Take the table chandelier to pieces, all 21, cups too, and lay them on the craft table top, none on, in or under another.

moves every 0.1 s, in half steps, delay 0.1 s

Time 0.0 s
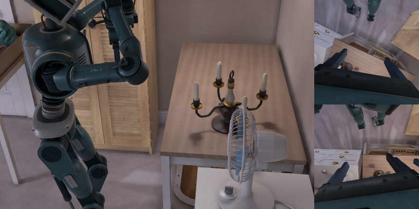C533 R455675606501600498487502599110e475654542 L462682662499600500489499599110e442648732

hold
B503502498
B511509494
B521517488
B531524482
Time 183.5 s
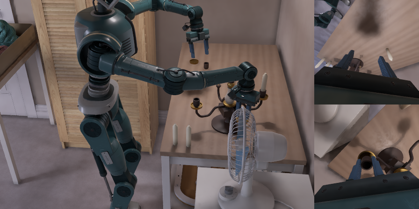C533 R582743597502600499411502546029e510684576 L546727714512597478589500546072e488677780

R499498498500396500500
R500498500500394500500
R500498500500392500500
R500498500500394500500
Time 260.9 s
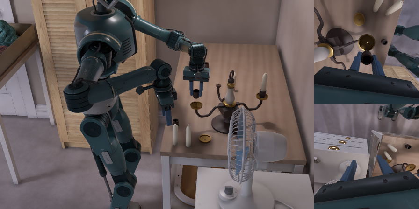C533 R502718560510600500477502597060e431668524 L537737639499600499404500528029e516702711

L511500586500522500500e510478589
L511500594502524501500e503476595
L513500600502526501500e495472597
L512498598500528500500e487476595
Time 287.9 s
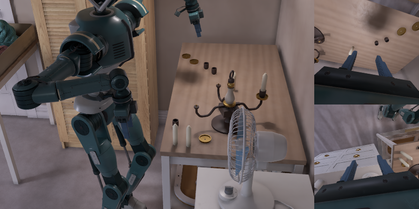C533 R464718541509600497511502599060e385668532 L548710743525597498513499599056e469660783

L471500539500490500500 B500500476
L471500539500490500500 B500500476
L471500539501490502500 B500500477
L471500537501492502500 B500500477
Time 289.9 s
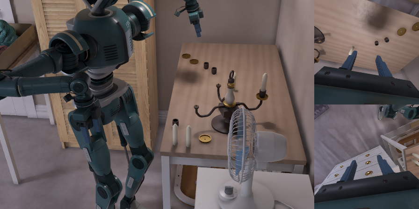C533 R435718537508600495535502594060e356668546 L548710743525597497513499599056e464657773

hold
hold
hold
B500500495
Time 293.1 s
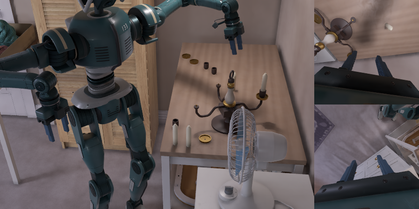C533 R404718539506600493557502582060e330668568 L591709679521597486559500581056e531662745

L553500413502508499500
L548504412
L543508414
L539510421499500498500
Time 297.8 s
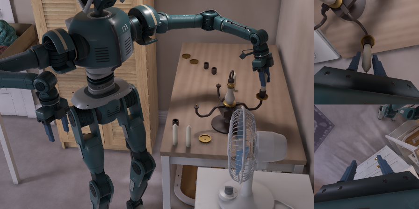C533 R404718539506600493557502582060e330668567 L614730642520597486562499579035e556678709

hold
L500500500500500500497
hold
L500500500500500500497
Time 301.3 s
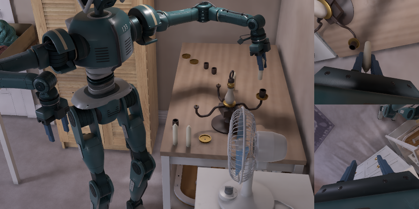C533 R404718539506600493557502582060e330668567 L614720663520597485562499579021e549672724

L497516594500494500500
L497530588500488500500
L497544582500484500500
L497554580500484500500
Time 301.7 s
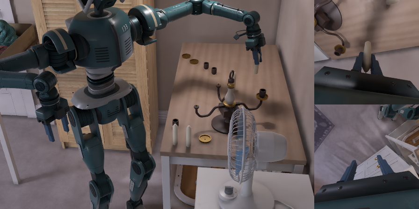C533 R404718539506600493557502582060e330668567 L613724683521597486558499581021e541666735

L497556580500482500500
L497556582502482499500
L497554580502482499500
L496552578500482500500
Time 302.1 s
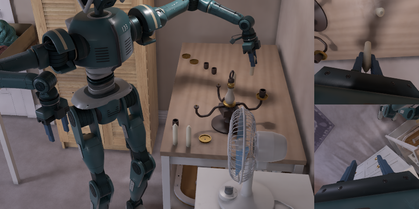C533 R404718539506600493557502582060e330668567 L613736700523597489547499588021e536663740

L498552577500482500500
L500550568501484502500
L501550556500486500500
L500550539500490500500
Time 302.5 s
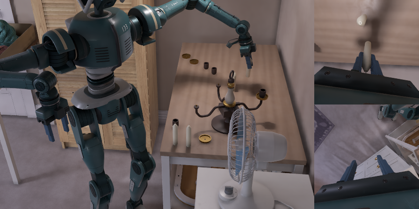C533 R404718539506600493557502582060e330668568 L613748717524597492534499594021e535662741

L499548525
L499542513
L499538504
L500528500
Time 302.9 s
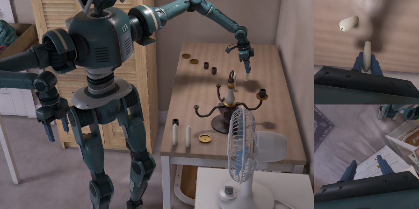C533 R404718539506600493557502582060e330668567 L613758722524597493531499595021e538665739

L500518500
L500508500
hold
hold
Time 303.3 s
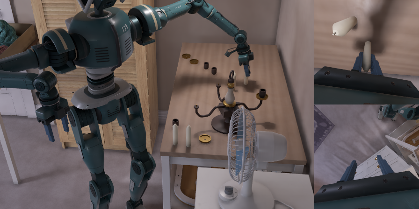C533 R404718539506600493557502582060e330668567 L613762722524597493531499595021e539666738

hold
L500506500
L500512500
L500514500
L499514498
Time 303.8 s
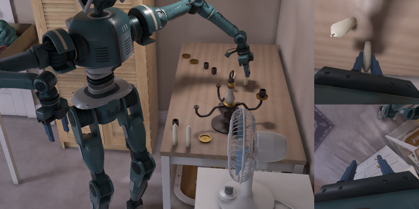C533 R404718539506600493557502582060e330668567 L613763722524597493531499595021e539666738

L499512498
L500510500
hold
L498502501
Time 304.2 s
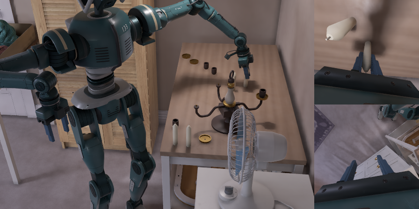C533 R404718539506600493557502582060e330668567 L613766722524597493531499595021e540667736

hold
hold
L500502500
L500504500
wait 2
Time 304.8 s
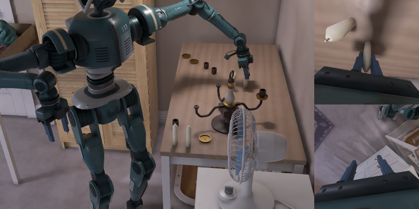C533 R404718539506600493557502582060e330668567 L612766722524597493531499595021e540667737

L500504500500498500529
hold
L500502500500500500500
L500500500
hold
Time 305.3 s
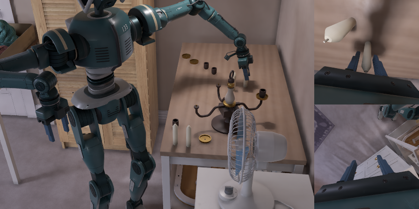C533 R404718539506600493557502582060e330668567 L612766722524597493531499595047e540667737

hold
hold
hold
hold
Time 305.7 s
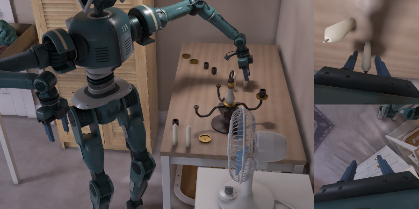C533 R404718539506600493557502582060e330668567 L612766722524597493531499595050e540667736

L500498500
L502492499
L502484501
L502478501
L500472500
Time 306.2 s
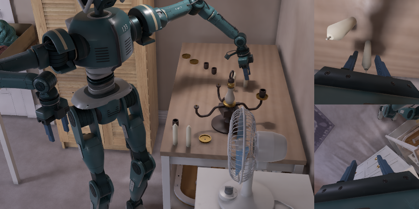C533 R404718539506600493557502582060e330668567 L613764722524597493531499595050e539666737

L499466498
L500460500
L502454499
L500452500
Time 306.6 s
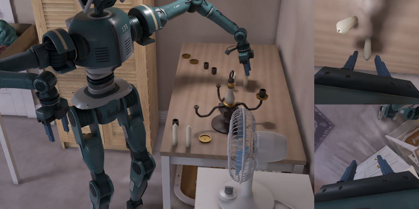C533 R404718539506600493557502582060e330668567 L613757722524597493531499595050e537664739

L499448498
L501446498500502500500
L500450494500506500500
L499462490502512501500e490500509
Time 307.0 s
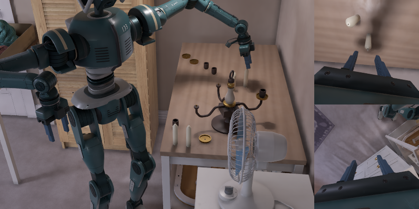C533 R404718539506600493557502582060e330668567 L613745722524597493532499595050e533660743

L500476484502520501500
L502488477502528501500
L501494473503532503500
L500492469505534503500
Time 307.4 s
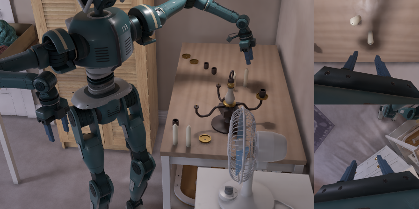C533 R404718539506600493557502582060e330668567 L613740718522597491547498588050e533661743

L498492469505534503500
L498492469505536503500
L500494469504536501500
L499494467502534501500
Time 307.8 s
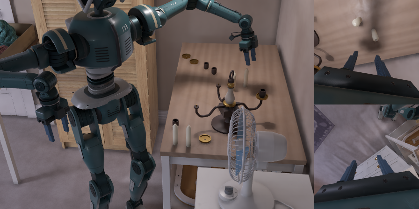C533 R404718539506600493557502582060e330668567 L612739712518598490566496575050e535662741

L499492467503534503500
L498492469505534503500
L497494468505536503500
L498494469505536503500
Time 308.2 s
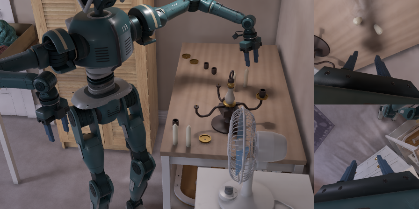C533 R404718539506600493557502582060e330668567 L612737705513598488583495556050e537664739

L500494469504536501500
L500494469504534501500
L498494469503534503500
L498492471505536503500
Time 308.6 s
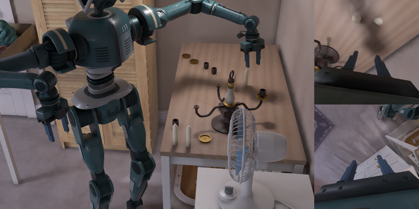C533 R404718539506600493557502582060e330668567 L611736698508599489596495529050e541667735

L500492471505536503500
L500492469505536503500
L500494469505534503500
L498494469502534501500
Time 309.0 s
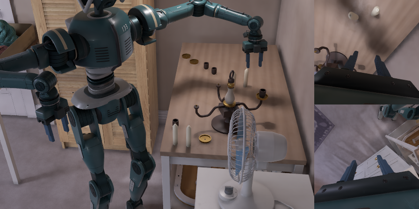C533 R404718539506600493557502582060e330668567 L611734692503599490600497502050e545669731

L498494471502536501500
L500494469505536503500
L500496469505534503500
L498498471502532501500
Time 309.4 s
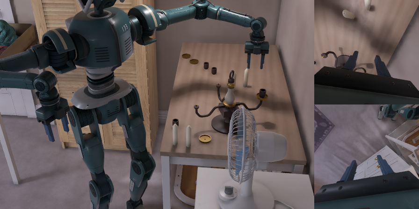C533 R404718539506600493557502582060e330668567 L611733686499600493597499476050e548672726

L500498484502520499500
hold
hold
hold
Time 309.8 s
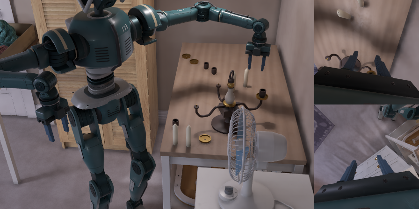C533 R404718539506600493557502582060e330668567 L611732683499600494593499464050e549672725

L501502487500516500500
L500502477499530498500
L500500471499536498500e510500483
L500500471501536498500
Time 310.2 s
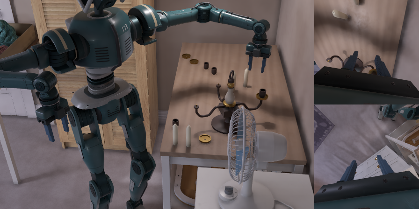C533 R404718539506600493557502582060e330668567 L611732679498600494586498449050e550673722

L500502471501536498500
L500504471502536499500
L500502471500534500500
L500502469499534498500
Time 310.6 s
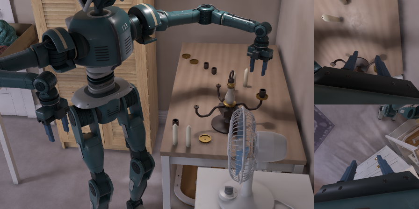C533 R404718539506600493557502582060e330667568 L611733673498600496569498428050e552675718

L502502470499536498500
L502502470501536498500
L502502468501536498500
L500502469499536498500
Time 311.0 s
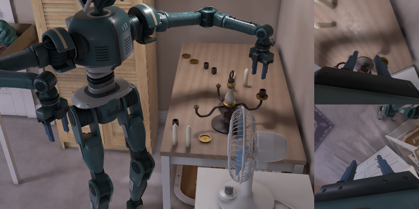C533 R404718539506600493557502582060e330667568 L612733667498600497551498414050e554676715

L500502471499536498500e511498478
L502502470502534499500
L503500472501532498500
L501502475499532498500
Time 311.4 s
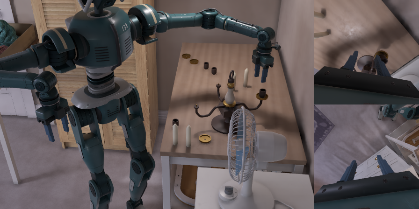C533 R404718539506600493557502582060e330668568 L612734661498600498527498404050e556676710

L501502475499530498500
L501502475500528500500
L500502477502528499500
L501502479501526498500
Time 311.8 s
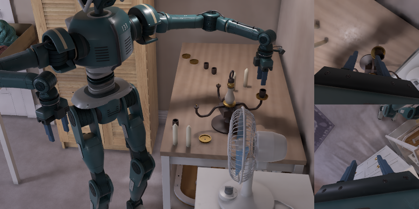C533 R404718539506600493557502582060e330668568 L613734655499600498502498400050e557678704

L499502482499526498500
L501500481500524500500
L501500481500522500500
L502500483501520498500
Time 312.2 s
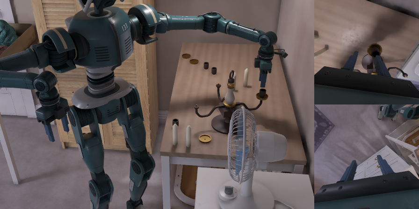C533 R404718539506600493557502582060e330668568 L613734651499600498484498401050e558678701

L500502485501518498500
L500502484500518500500
L500500485500516500500
L501500487500514500500
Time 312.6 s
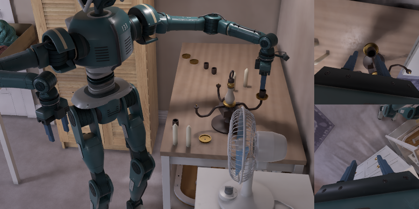C533 R404718539506600493557502582060e330668568 L613735648500600499471499404050e558679698

L501500487500514500500
L501500489499512498500
L500500492499510498500
L500500494500510500500
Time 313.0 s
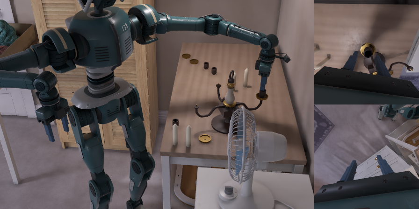C533 R404718539506600493557502582060e330668568 L613735646500600499463499407050e559679697

L500502494500508500500
L500502494500506500500
L499500496500506500500
L499500496
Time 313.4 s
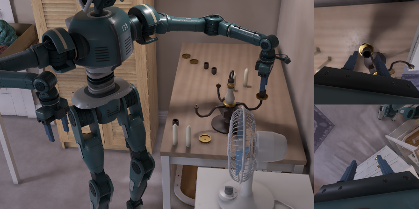C533 R404718539506600493557502582060e330668568 L613735644500600499457499410050e559679695

L499500498500502500500
hold
hold
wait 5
L498520501
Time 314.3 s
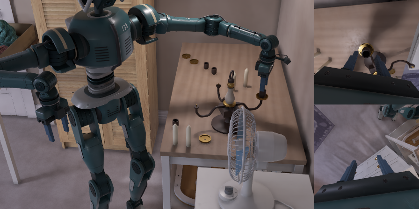C533 R404718539506600493557502582060e330668568 L613735644500600499457499410050e559679695

L498538501
L498544501
L498538501
L498524501
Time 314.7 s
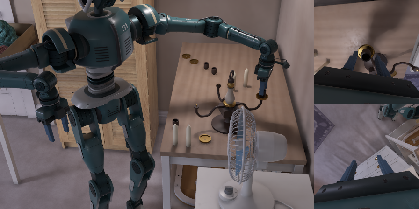C533 R404718539506600493557502582060e330668568 L613741644500600499457499410050e558681695

hold
hold
hold
L500500500500500500496
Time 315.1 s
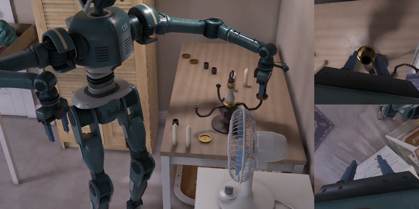C533 R404718539506600493557502582060e330668568 L613744644500600499457499410050e558682695

hold
L501500502500500500496
hold
L500500500500500500496
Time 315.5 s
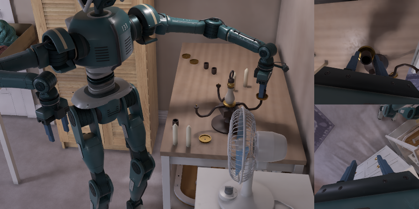C533 R404718539506600493557502582060e330668568 L613744644500600499457499410042e558682695

hold
L500500500500500500496
hold
L500500500500500500496
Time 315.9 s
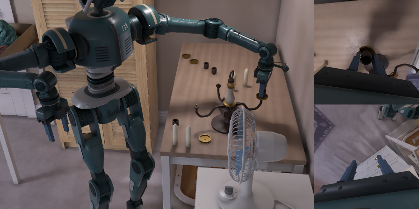C533 R404718539506600493557502582060e330668568 L613744644500600499457499410034e558682695

hold
L499500498500500500496
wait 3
L500500500500500500506
hold
hold
